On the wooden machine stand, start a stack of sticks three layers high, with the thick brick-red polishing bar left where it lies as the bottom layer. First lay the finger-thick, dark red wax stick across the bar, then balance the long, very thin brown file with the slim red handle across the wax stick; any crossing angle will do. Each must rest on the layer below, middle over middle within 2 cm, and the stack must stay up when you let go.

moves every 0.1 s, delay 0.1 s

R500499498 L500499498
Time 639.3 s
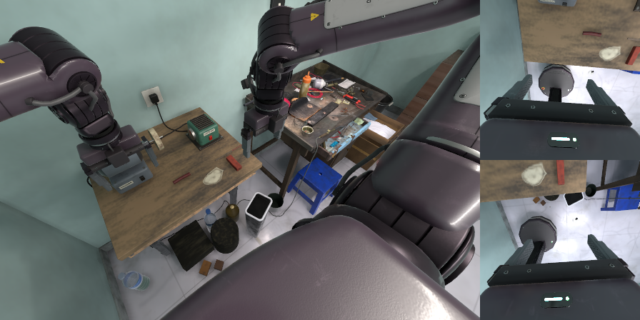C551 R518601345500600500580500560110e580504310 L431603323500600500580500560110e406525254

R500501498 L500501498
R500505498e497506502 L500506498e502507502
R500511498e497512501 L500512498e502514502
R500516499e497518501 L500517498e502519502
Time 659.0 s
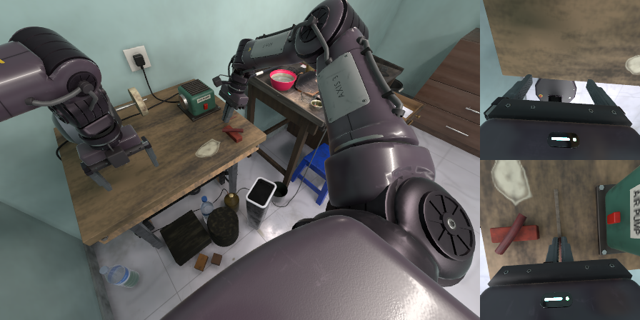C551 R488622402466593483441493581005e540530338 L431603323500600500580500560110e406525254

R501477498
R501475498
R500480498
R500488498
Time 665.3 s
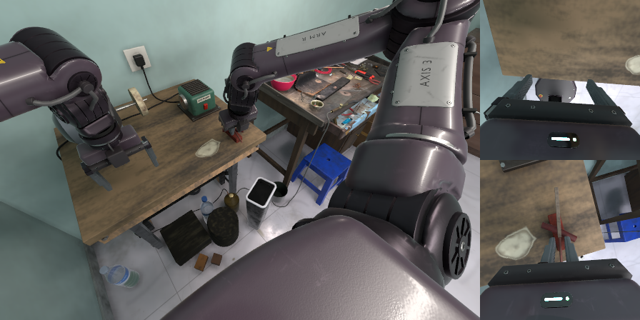C551 R498615378490592537591493542019e569520329 L431603323500600500580500560110e406525254

R500499499
R500496499
R500491499
R501481496
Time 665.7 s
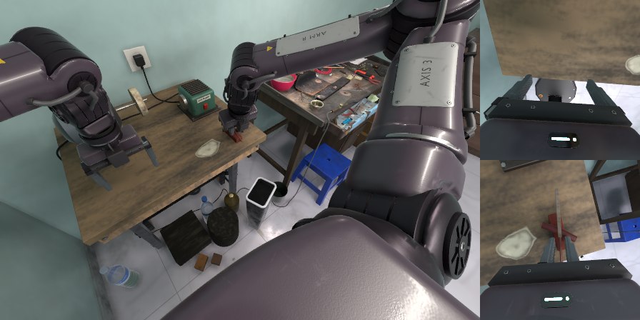C551 R498614378490592537591493542019e569520329 L431603323500600500580500560110e406525254

R502469493
R502458490
R503452488
R504451487
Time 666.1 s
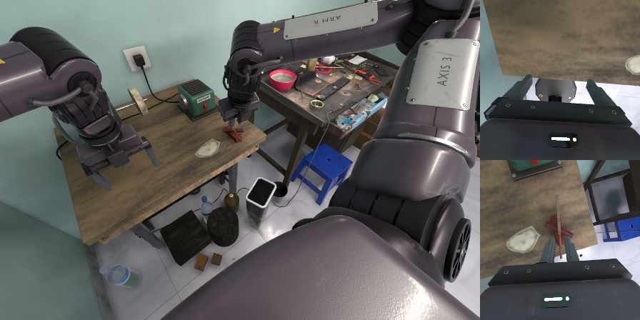C551 R499600375490592537591493542019e574515324 L431603323500600500580500560110e406525254

R503451487e502481485
R503457488e499478483
R502467491e497480485
R501479494e496486491
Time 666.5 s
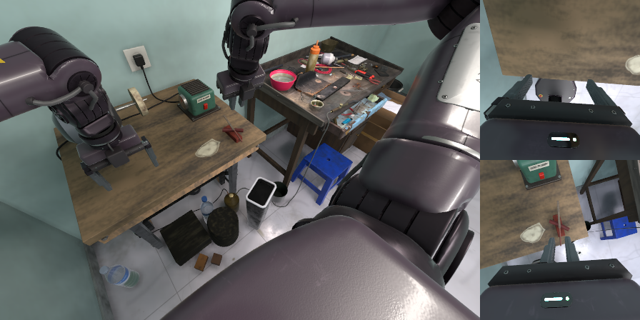C551 R500582371490592537591493542019e576509318 L431603323500600500580500560110e406525254

R501491497
hold
hold
hold
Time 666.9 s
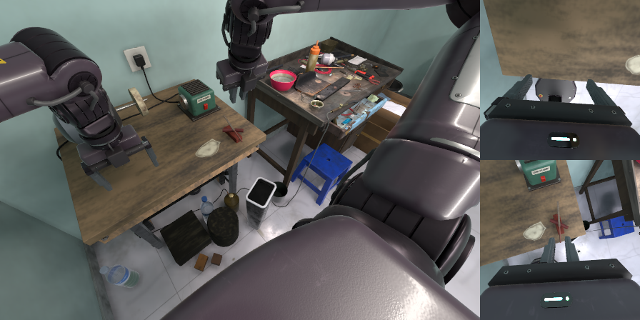C551 R500577370490592537591493542019e576506315 L431603323500600500580500560110e406525254

hold
hold
hold
hold
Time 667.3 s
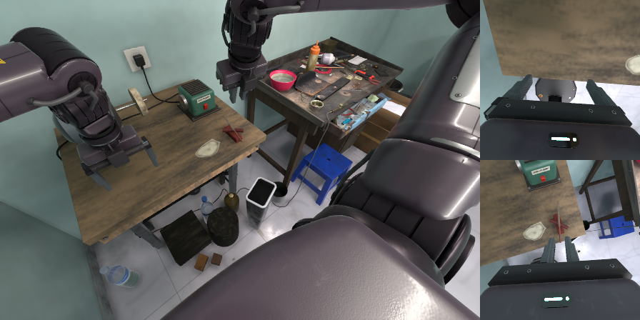C551 R500577370490592537591493542019e576506315 L431603323500600500580500560110e406525254

hold
hold
hold
hold
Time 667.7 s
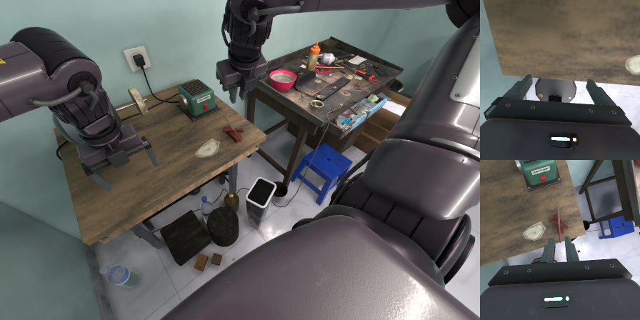C551 R500577370490592537591493542019e576506315 L431603323500600500580500560110e406525254

hold
hold
hold
hold
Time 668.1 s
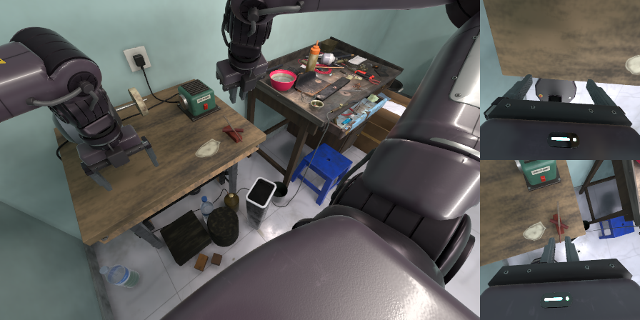C551 R500577370490592537591493542019e576506315 L431603323500600500580500560110e406525254

done
